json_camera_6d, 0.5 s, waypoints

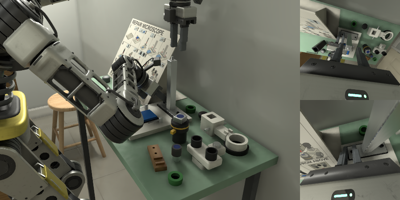R 52 -6 999, 66 48 59, 46 37 -81, 15. L 90 -175 877, 1 90 44, 48 39 -79, 40. Base. Camera 484, -1 -90 -44
{"right": {"position": [0.052, -0.006, 0.999], "rotation": [0.600, -0.800, -0.020, 0.459, 0.365, -0.810], "gripper": 0.015}, "left": {"position": [0.090, -0.175, 0.877], "rotation": [0.879, -0.218, 0.424, 0.476, 0.387, -0.789], "gripper": 0.040}, "base": [0.000, 0.000, 0.000]}

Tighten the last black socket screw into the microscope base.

{"right": {"position": [0.040, -0.005, 1.000], "rotation": [0.605, -0.796, -0.017, 0.469, 0.374, -0.800], "gripper": 0.014}, "left": {"position": [0.090, -0.176, 0.877], "rotation": [0.879, -0.218, 0.424, 0.477, 0.386, -0.790], "gripper": 0.040}, "base": [0.000, 0.000, 0.000]}
